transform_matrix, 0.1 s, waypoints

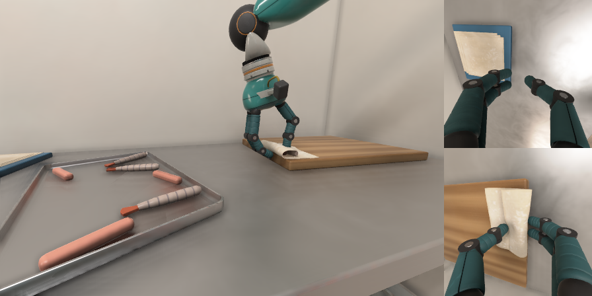R 503 -256 882, -3 -30 -95, 9 95 -30, 32, tips 0 -25 145, 12 24 147, -12 24 146. L 495 322 938, 24 0 -97, -97 1 -24, 21, tips 0 20 145, 12 -18 147, -12 -18 147. Base. Head -18 12. Camera 184 -29 958, 93 -30 -21, -31 -95 0
right matrix: -0.996 0.089 -0.032 0.503 0.094 0.949 -0.301 -0.256 0.004 -0.303 -0.953 0.882; gripper: 0.032; thumb: 0.000 -0.025 0.145; index: 0.012 0.024 0.147; middle: -0.012 0.024 0.146
left matrix: -0.009 -0.970 0.241 0.495 -1.000 0.010 0.002 0.322 -0.004 -0.241 -0.970 0.938; gripper: 0.021; thumb: 0.000 0.020 0.145; index: 0.012 -0.018 0.147; middle: -0.012 -0.018 0.147
base: 0.000 0.000 0.000
head: -0.313 0.209

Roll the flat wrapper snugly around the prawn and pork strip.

right matrix: -0.996 0.089 -0.033 0.503 0.094 0.957 -0.275 -0.257 0.007 -0.277 -0.961 0.879; index: 0.012 0.023 0.147
left matrix: -0.011 -0.970 0.241 0.495 -1.000 0.010 -0.005 0.322 0.002 -0.241 -0.970 0.938; index: 0.012 -0.018 0.146
